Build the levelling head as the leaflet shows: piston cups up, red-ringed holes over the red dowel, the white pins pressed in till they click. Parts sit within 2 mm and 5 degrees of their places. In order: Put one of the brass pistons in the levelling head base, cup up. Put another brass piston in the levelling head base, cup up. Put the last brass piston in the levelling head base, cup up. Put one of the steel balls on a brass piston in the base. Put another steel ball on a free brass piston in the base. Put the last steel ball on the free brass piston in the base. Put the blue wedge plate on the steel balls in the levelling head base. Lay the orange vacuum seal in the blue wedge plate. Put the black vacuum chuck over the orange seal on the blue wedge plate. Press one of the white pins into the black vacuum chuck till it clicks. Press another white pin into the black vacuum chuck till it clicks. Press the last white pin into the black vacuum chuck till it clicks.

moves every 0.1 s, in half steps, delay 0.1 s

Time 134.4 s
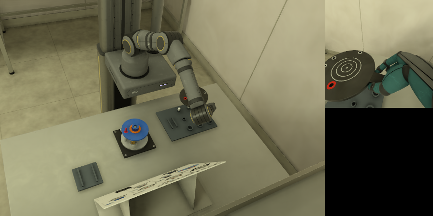C548 R575729459473576559592503538011t512522605i516552605m505539552e532668486

R492496496 B501458501
B501449501
B501442500
B501438501
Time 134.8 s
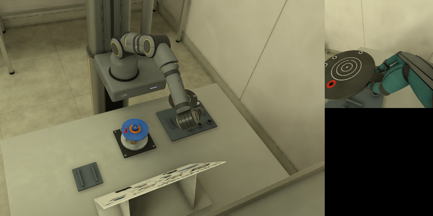C548 R557728450473575560592502538011t512522605i516553605m505539552e512668475

B501436501
Rt506526490 B502436501
B502440501
B501446501
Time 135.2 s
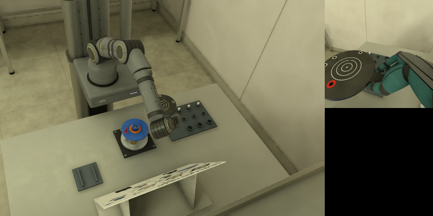C548 R536728439473576560592502539011t513522605i516553605m505539552e493668466

B501454500
B501464500
B500476501
B500489501
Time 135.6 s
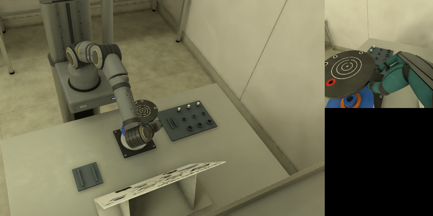C548 R516728429473575560592502539011t514522605i516553605m505539552e474668456

hold
hold
hold
hold
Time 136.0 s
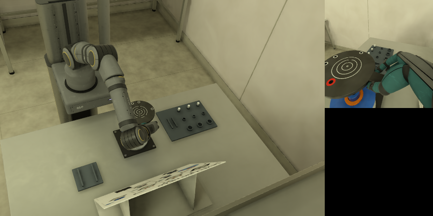C548 R516728429473575560592502539011t514522605i516553605m505539552e473668455

hold
hold
R497508490502496503500
R494520479502492506500
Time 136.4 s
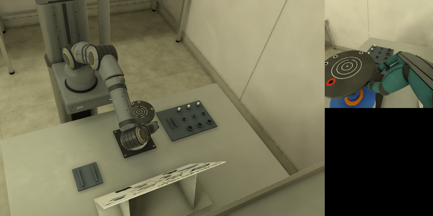C548 R516729429472575560592502539011t514522605i516553605m505539552e473669455

R492532473502488509500t505526490
R492534473502488509500
R494532479501490507500
R494528487501494504500
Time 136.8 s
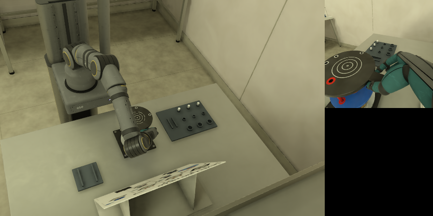C548 R514735424465574558589507546011t516522605i516553605m505538552e475678450

R498522494501496502500
R497516500
R498508501
hold
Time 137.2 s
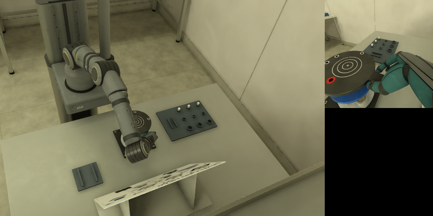C548 R514738423463573557588507547011t516522605i516553605m505538552e476681449

hold
hold
R499500498505496496500
R500504500508494491500
R500508500508494491500
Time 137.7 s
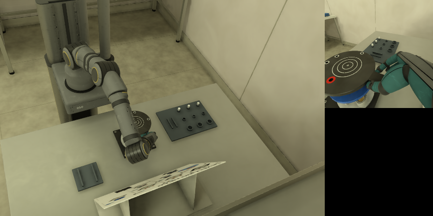C548 R514739423464573558587504549011t516522605i516553605m505538552e476683449

R497508500
R497508500
R497508500
R497508500
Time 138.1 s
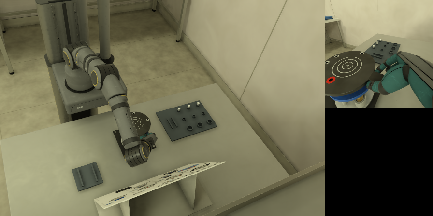C548 R514741423465573559586501550011t516522605i516553605m505538552e476685448

R497506500
hold
hold
hold
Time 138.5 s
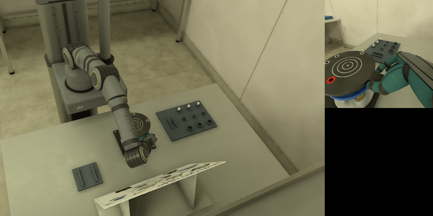C548 R514742423465573559586501550011t516522605i516553605m505538552e476685448

R498500501500500503500
R500502500
R500502500
R500502500
R500502500
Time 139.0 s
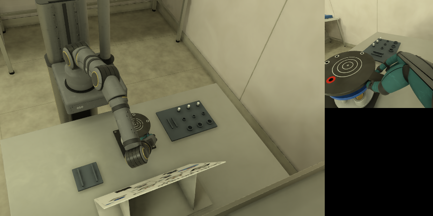C548 R514743423464573558586503550011t516522605i516553605m505538552e476686448

R500502503
hold
hold
hold
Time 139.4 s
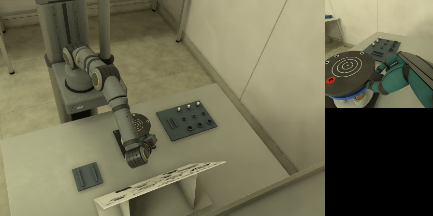C548 R514744424464573558586503550011t516522605i516553605m505539552e476686448

R497498500t503520493i500483494
Rt501507498i500495498
Rt500499500i500501500
R500498500t500499500i501501500
Rt500498500i501501500
Rt501498500i501502500
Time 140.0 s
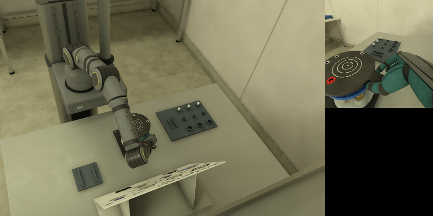C548 R514744424464573558586502550014t516520605i516555605m505538552e476686448

Rt500494499i500506500m500500502
Rt498491499i498513500m500499506
Rt497493500i498515500m500498506
Rt497496500i496512499m500498505
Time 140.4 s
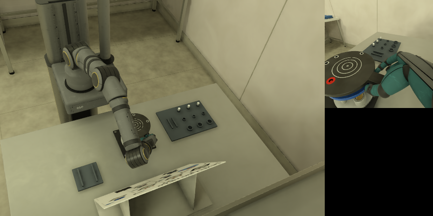C548 R514743424464573558586502550024t515514604i515563605m505537555e476686448

Rt498499500i498502500m500500503
Ri499497500m500500503
R499500498m500500504
R502496496495500497500m500500505
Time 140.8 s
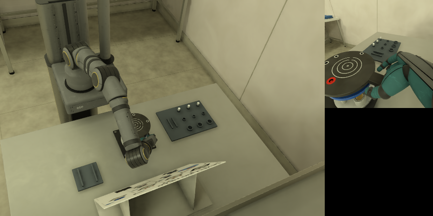C548 R514743424464573558586502550028t513512604i513567605m505536560e476686448

R504490492488500494500m500501505
R503480490479500489500
R503472490473500485500
R502464496480500488500m500500499
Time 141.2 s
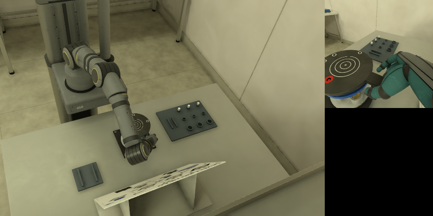C548 R515742422467579552587503550028t513512604i513567605m505537565e476683449

R502462503489498493500m500500498
R510458520495496497500m500499497
R521458540495494494500
R538474567493490491500
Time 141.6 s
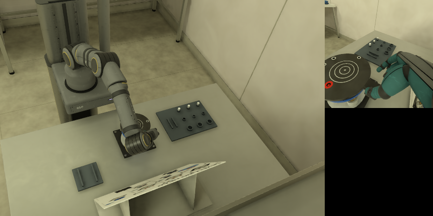C548 R517734425471585545586502551028t513511604i513567605m505536563e476672455

R552496589490486485500
R564516600487482480500
R567528605484480477500
R564532605481480476500
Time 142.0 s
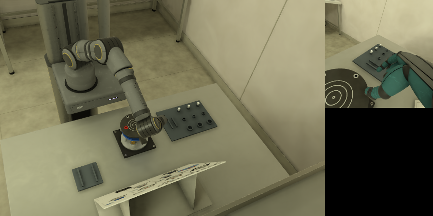C548 R528736441477591535580497560027t513511604i513567605m505536562e478663465

R559532601481478476500
R560530598480476475500
R560528595482476474500e504484535
R561528597482478474500
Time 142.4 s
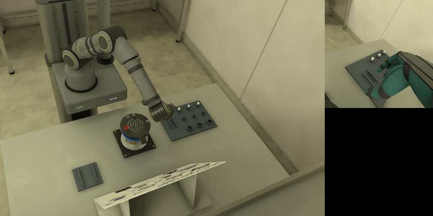C548 R539742459487597521570494571027t513511604i513567605m505536562e480659473

R560528598483478475500
R558528599484480477500
R556528594487484480500
R546526578489488486500
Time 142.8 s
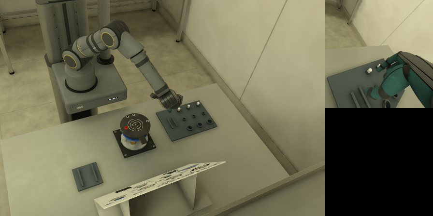C548 R549747474498599512560492579027t513511604i513567605m505536562e481658477

R537526560491492489500
R525524539495494494500
R517522525
R509514511500498497500
